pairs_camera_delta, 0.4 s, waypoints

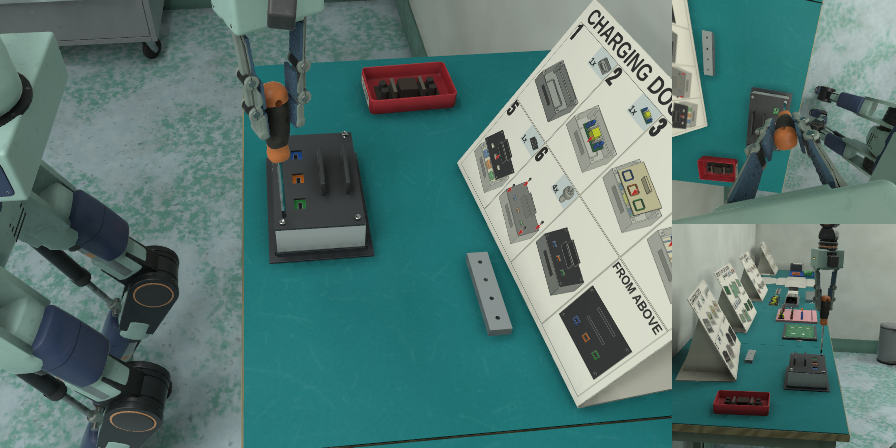R -65 -124 721, 0 68 73, -87 37 -34, 31. Base. Camera 687, 0 -68 -74

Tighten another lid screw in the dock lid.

position x=+0 y=-3 z=+3 rotation rx=-0.3 ry=-37.0 rz=-39.5 grip=-31 | base forward=+0 left=+0 turn_left=+0.0
